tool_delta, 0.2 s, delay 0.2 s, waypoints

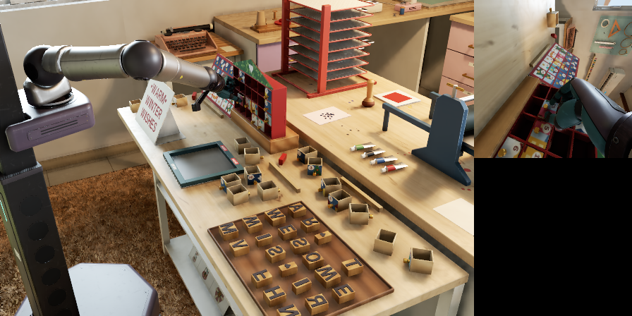R -21 664 1640, 73 60 32, -41 2 91, 8, tips 15 30 124, 16 61 125, 7 43 74, -10 40 66, -22 39 60. Base. Camera 788, -1 49 87, 100 3 0

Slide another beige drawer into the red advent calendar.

R495500507500500500501t500501500i499502501m499500500r500500501l501500500 B500500500
